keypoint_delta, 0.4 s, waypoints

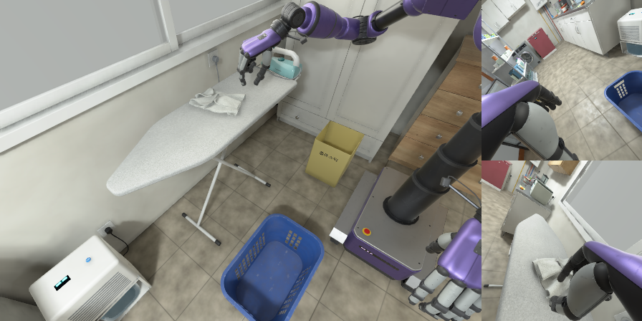R 41 603 1068, -19 98 -4, -92 -20 -33, 24, tips 26 46 217, 30 116 219, 8 77 130, -18 70 115, -37 68 104. L 586 800 215, 0 100 0, 62 0 78, 168, tips 26 19 216, 37 -182 218, 7 -183 219, -22 -184 213, -49 -181 180. Camera 1591, -1 75 66, 100 1 0

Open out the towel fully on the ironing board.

R463513509516500511531506471t500500500i501502500m497500500r500500500l500500500 L500500500i500500500m500500500
